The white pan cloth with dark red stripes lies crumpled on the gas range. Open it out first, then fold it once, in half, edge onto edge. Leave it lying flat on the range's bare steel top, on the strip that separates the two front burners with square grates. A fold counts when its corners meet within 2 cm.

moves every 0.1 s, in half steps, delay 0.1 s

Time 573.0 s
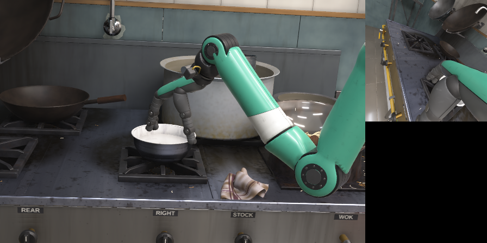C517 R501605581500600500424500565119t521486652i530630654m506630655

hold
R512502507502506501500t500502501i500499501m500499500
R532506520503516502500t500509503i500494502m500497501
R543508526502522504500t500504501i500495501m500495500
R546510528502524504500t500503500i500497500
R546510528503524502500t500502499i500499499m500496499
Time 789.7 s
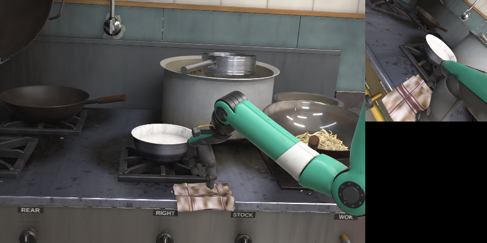C517 R524642598508600506452499588049t521510653i521605654m509554593

R503502502501466498500
R503504502503466499500
R503504502503464499500
R503504502501464498500
R505504503501466498500
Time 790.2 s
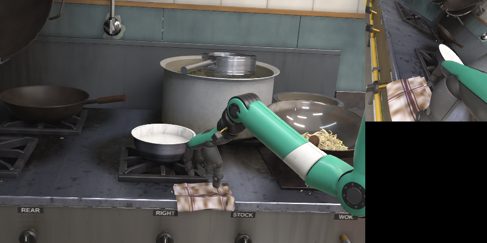C517 R525643599507599511425498566049t521511653i521605654m509554593

R505502503503466499500
R503502502503464499500
R503504502503464499500
R502506504501466498500
R503510502501470498500
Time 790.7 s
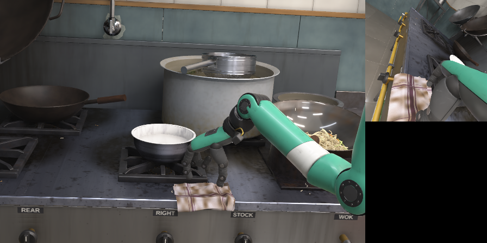C517 R526644600504599516407498536049t521511653i521605654m509554593

R503522502501480498500
R502538501500490500500
R500538500500496500500
R501528498
R500516500
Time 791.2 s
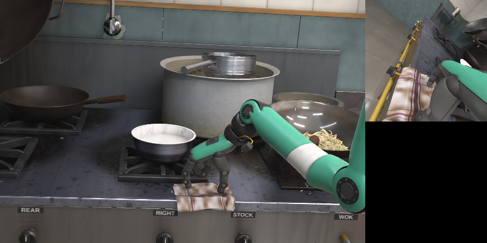C517 R527651601502598517402499520049t521511653i521605654m509554593

hold
hold
hold
hold
hold
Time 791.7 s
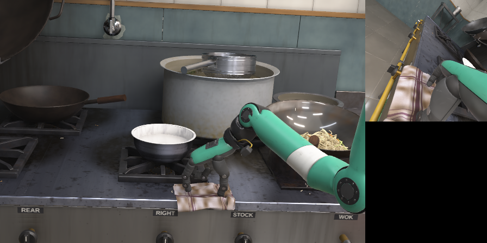C517 R527653601503598517402499520049t521510653i521605654m509554593

hold
hold
hold
Rt501502500
Rt501502501
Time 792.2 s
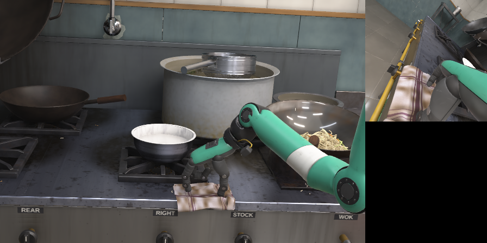C517 R527653601503598517402499520049t521510653i521605654m509554593

hold
hold
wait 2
Rt501502500
hold
R499504497
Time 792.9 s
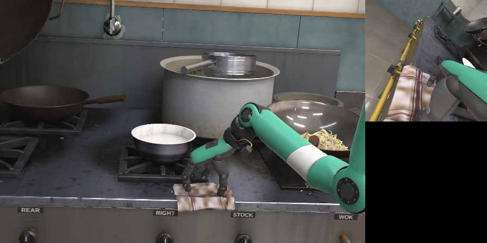C517 R527653601503598517402499520049t521511654i521605654m509554593

R494504494500500500500
R489502491
R482502492
R474504492
R467504493t503504499
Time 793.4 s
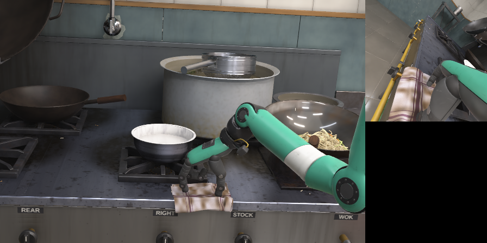C517 R524653599504598517402500520051t519509653i521605654m509554593

R457506494t503504500i500497500
R439504493t504512500i501493500m500500498
R432504494t503515501i501487500m500499496
R431504493i501490500
R429504492t500507500m500500496
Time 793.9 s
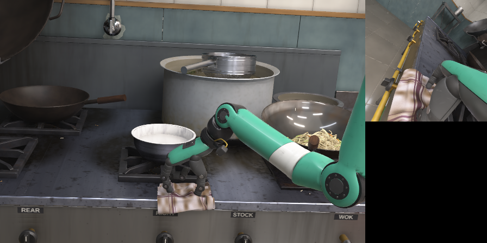C517 R509653598504598517402500520037t521517653i522594654m509554590

R430504495m500500496
R430504495t501503499m500500496
R429504492t501502500i500500501m500501497
R429504492m500501499
R431504493m500500502
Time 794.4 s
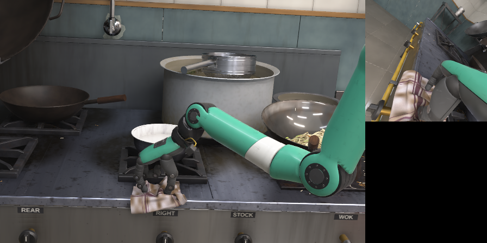C517 R489653596503598517402500520029t521522653i522588654m509554584

R430504495t501502500i500501500m500500503
R430504495m500500504
R431504493m500500503
R429504492m500500503
R428504494t500501500
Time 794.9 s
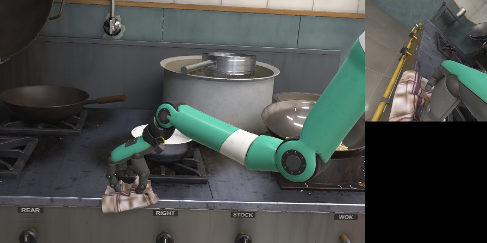C517 R470653595504598517402500520027t521523653i522587654m509554589

R431504493
R431504493m500500501
R431504493
R432504494m500500501
R443504495
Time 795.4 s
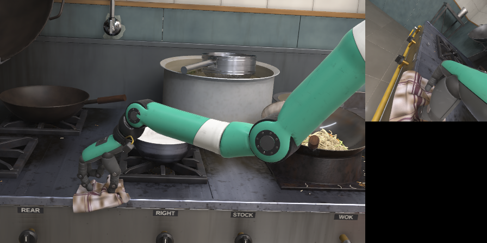C517 R450653593504598517402500520027t521523653i522586654m509554591

R455504498i500503501
R465504501
R474504509
R485504519
R493504528i500502500
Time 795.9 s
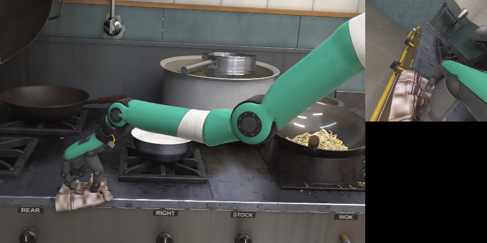C517 R440653594503598517402500520027t521523653i523587654m509554591

R497504530i499501500
R498504529
R500504516
hold
hold
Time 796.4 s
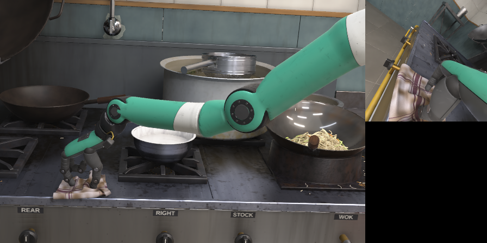C517 R439653600503598517402500520027t521523653i522588654m509554591

hold
R502504501
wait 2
Ri500501500m500500501
Rt500496501i499506501
R502502501t500490501i499514501m500500501
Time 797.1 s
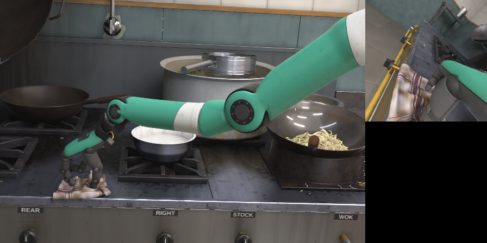C517 R439653600503598517402499520027t521523653i522588654m509554592

Rt500487500i499517500m500500501
Rt501489499i500514499
Rt501492499i500509499
Rt501494500
Rt501496500i500500501
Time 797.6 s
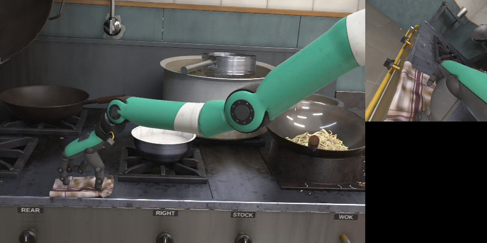C517 R439653601503598517402500520052t521509653i521608654m509554593

Rt501496500i500500501
hold
Rt501497500i500501500
hold
Rt500499500
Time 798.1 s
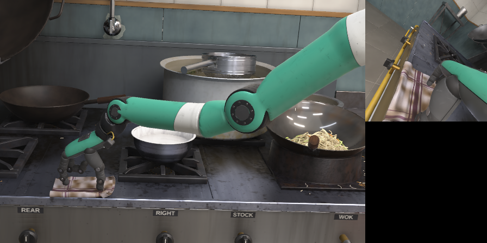C517 R439653601503598517402499520057t522504653i521608655m509554593

Rt500500501
Rt499503501
Rt500507500i501496500m500500498
Rt500512500i501491500m500500496
Rt501518500i502485500
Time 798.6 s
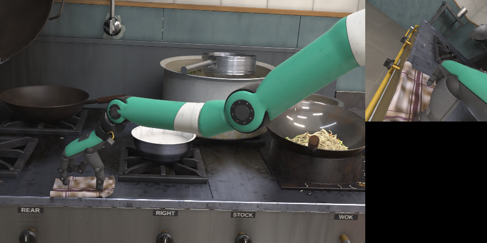C517 R439653601503598517402500520052t521508653i522607655m509554592

Rt501515499i501487499m500500496
Rt500509499m500500496
Rt500506499i499495499m500500496
Rm500500496
Rm500500496
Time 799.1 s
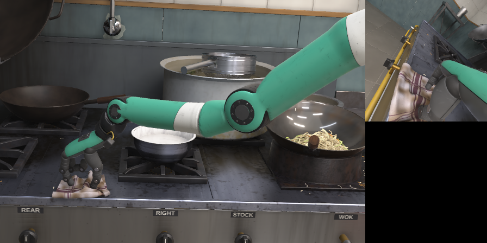C517 R439653601503598517402500520028t521524653i522591654m509554585

Rm500501498
Rm500501501
Ri500500501m500500503
Rt500496501i499504501m500500504
Rt500487501i499513501m500499506
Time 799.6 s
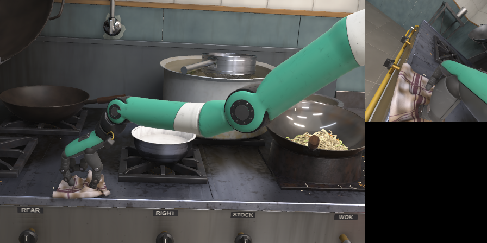C517 R439653601503598517402500520027t521525652i522590654m509555584

Rt500481500i499520500m500500507
Rt500482500i500518500m500500506
Rt501486499i501512499
Rt501491499i501507499
hold
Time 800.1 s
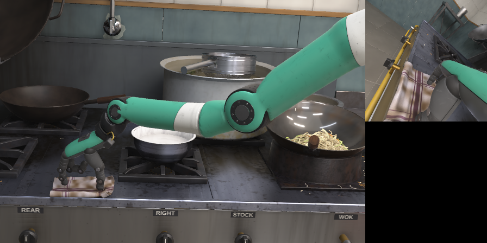C517 R439653601503598517402500520060t521504653i521613654m509554593

Rt501494500i500504500
Ri500502500
R500500500i500499500
Rt500497500i500500501
R500502500
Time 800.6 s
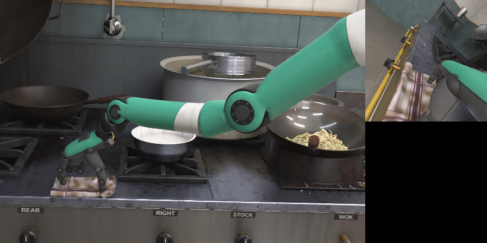C517 R439653601503598517402500520068t522497653i522616654m509554593

Rt500496500i500504500
hold
Rt500498500i500504499
hold
Rt500501501
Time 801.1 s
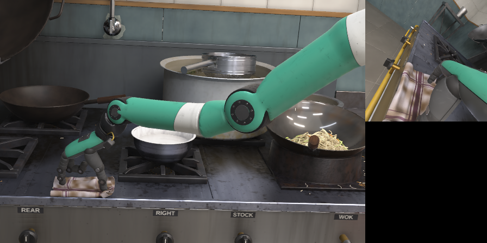C517 R439653601503598517402499520073t522494653i521619654m509554593

hold
Rt500502500
Rt500499500i500498500
Rt500504501i500493501m500500499
Rt500509502i500489502m500499496
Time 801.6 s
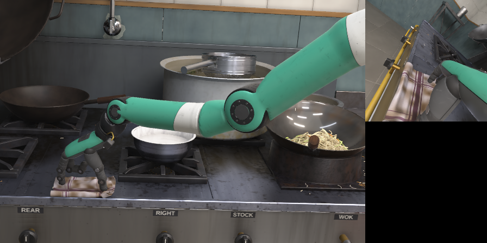C517 R439653601503598517402500520073t521494653i521619654m509554593

Rt500510501i500490501
Rt500506501i500495501m500500496
Rt501503500m500500496
Rt501501500m500500496
Rt501499499i501501499m500500496
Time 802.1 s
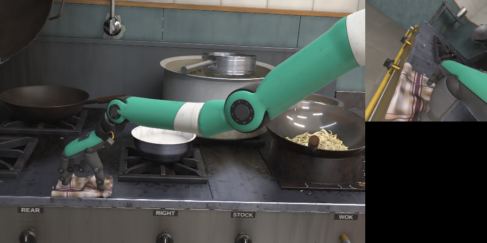C517 R439653601503598517402499520060t521502655i521610656m509554587

Rt500498499i500503499m500501497
Rt500497499m500501500
Rt501499500i500501500m500500502
Rm500500504
Rm500500504
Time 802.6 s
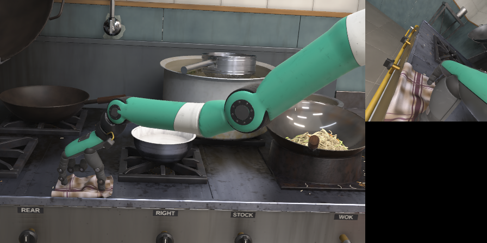C517 R439653601503598517402499520063t521500654i521612655m509554585

Rm500500503
Rm500500503
Rt500499500
Ri500501500m500500502
Rt501499500
R500500500
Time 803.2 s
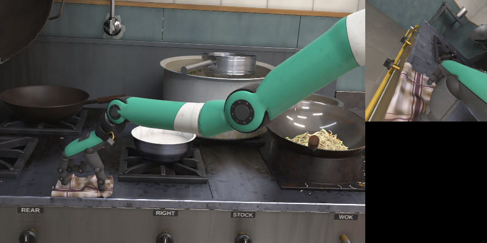C517 R439653601503598517402499520064t521499654i521612655m509554590

R500498500m500500501
hold
R500498500
R501492498
R503474495
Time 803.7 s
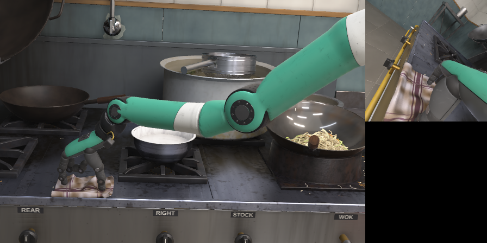C517 R439653601503598517402500520065t521499654i521613655m509554591

R506460490499502502500
R504462489497510501500i500501500
R501476489495520502500t500502500i500502500m500500502
R498486492492526502500t500501500i500499500m500500501
R499496490492532502500t500506501i501493501m500500498
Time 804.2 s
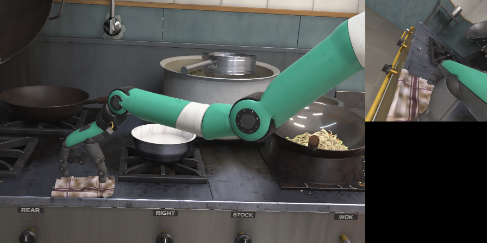C517 R440645598503599515404498528065t521499654i521614655m509554592

R496498491491534504500t500503500i500499500m499500500
R497500489491534504500t500504500i500498500m499500500
R499498490493532505500t500511500i501491500m500500498
R499498490492532507500t500500499i500499499m500500501
R498498492492534507500t500501499i500501499
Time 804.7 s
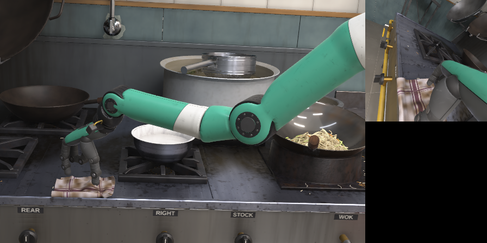C517 R439644595502600505417499556054t522507654i522608655m508554591

R499498490494534506500t500503500i500497500m500500501
R500498488494532506500t500514500i501486500m501500496
R499498490493532508500t500504500i500497500m500500501
R497498489495534509500t500505500i500497500m500500501
R500498488495534509500t500498500i499503500m500500503
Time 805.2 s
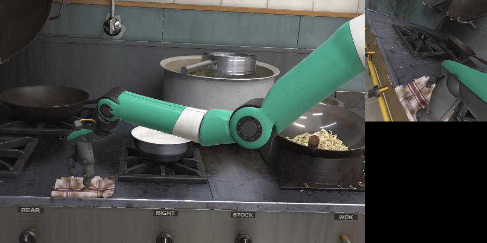C517 R438644592495600498440499580040t522516654i522598655m509554590

R500498488495532509500
R500498488498532508500t500501500i500499500
R500498488498534508500t500504500i500496500m500500499
R499502490498532508500t500502500i500498500m500501500
R498510495499522506500t500505499i500496499m500500499
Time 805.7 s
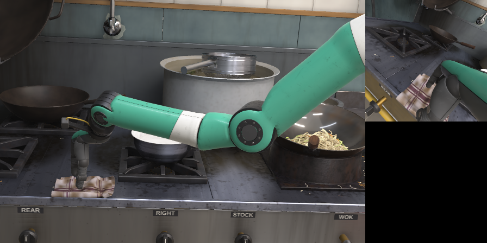C517 R438643589485599497469498595040t522516654i522599655m509554593

R499516502500514504500t499500500i500501500m500500501
R500520509i500501500
R499518511t500498500
R499514513
R498508515500500500500
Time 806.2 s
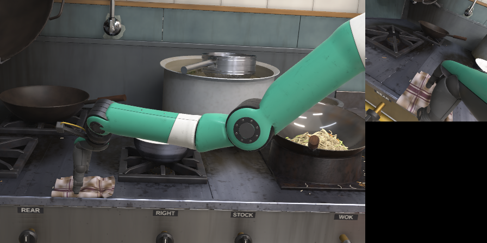C517 R437647589481598498481498598039t521518653i522598655m509554593

R499506513
R499504513
R498502515
R498502515
R499504513
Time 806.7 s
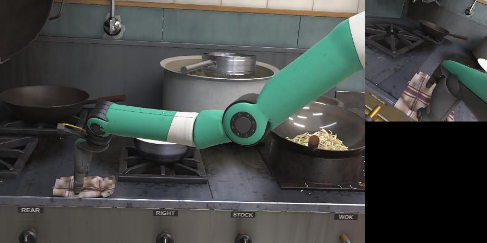C517 R437649594481598498481498598039t522517653i522598655m509554593

R499506513
R499506513
R499508513
R499508511
R500508509
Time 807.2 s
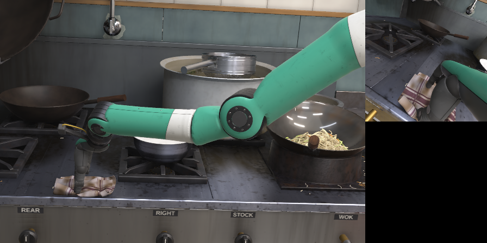C517 R437651597481598498481498598039t522517653i522598655m509554593

R501510507
R500510504
hold
hold
hold
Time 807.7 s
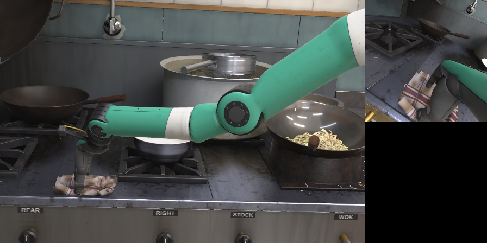C517 R436652599481598498481498598040t522516653i522598655m509554593

hold
Rt500502500
R500506500t500499500i500502500
R499506502t499499500
R501506503503502499500t499497500i500504500
